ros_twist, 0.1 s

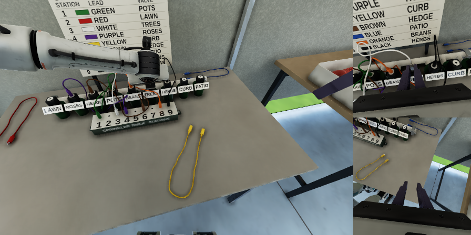R 426 -367 268, 31 15 -94, 43 -90 0, 32. L 663 120 122, 70 17 -69, 24 -97 0, 12. Base. Head 0 50. Camera 147 0 494, 64 0 -76, 0 -100 0

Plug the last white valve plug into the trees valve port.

right_twist: {linear: {x: 0.000, y: 0.000, z: 0.000}, angular: {x: 0.00, y: 0.00, z: 0.00}}
right_gripper: {position: 0.032}
left_twist: {linear: {x: 0.002, y: 0.001, z: 0.011}, angular: {x: 0.00, y: 0.00, z: 0.00}}
left_gripper: {position: 0.000}
cmd_vel: {linear: {x: 0.000, y: 0.000}, angular: {z: 0.00}}
head: {pan: 0.00, tilt: 0.00}
